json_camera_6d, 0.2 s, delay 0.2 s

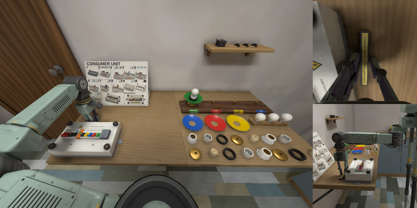R -367 103 624, -1 79 61, 12 -61 79, 26. Base. Head 0 42. Camera 517, 0 -74 -67
{"arm": {"position": [-0.367, 0.103, 0.624], "rotation": [-0.993, -0.083, 0.087, 0.120, -0.606, 0.787], "gripper": 0.026}, "base": [0.000, 0.000, 0.000], "head": [0.001, 0.734]}

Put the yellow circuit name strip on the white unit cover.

{"arm": {"position": [-0.366, 0.103, 0.628], "rotation": [-0.993, -0.081, 0.090, 0.121, -0.668, 0.735], "gripper": 0.026}, "base": [0.000, 0.000, 0.000], "head": [0.001, 0.734]}
